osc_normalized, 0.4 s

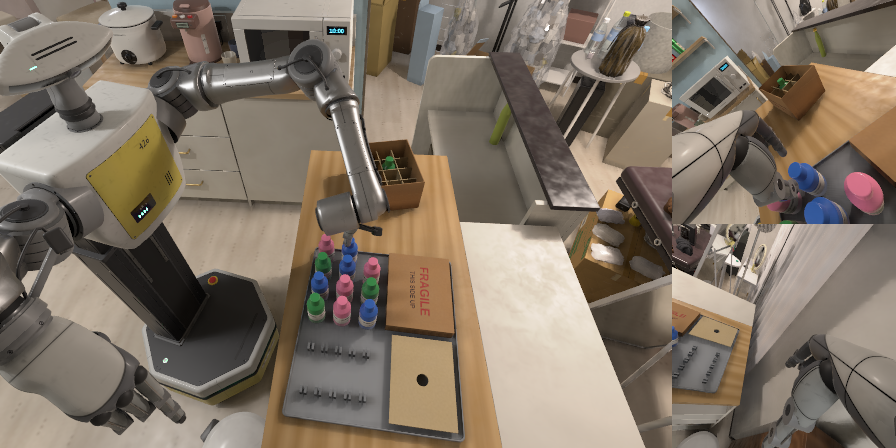R 474 -408 430, 0 0 -100, 98 -20 0, 71, tips 9 -10 133, 17 108 136, 6 47 81, -11 43 72. L 600 109 141, 0 0 -100, 13 -99 0, 23, tips 14 -23 134, 16 -78 136, 7 -47 80, -11 -44 71. Base. Camera 737 -447 900, -19 59 -78, 95 30 0

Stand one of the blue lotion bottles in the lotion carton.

[0.000, 0.000, 0.000, 0.000, 0.000, 0.000, -0.39, 0.000, 0.000, 0.000, 0.000, 0.000, 0.000, 0.000, 0.000, 0.000, 0.000, 0.000, 0.000, 0.013, -0.002, -0.142, -0.001, 0.002, 0.017, 0.56, 0.000, 0.000, 0.000, 0.000, 0.000, 0.000, 0.000, 0.000, 0.000, 0.000, 0.000, 0.000, 0.000, 0.000, 0.000]
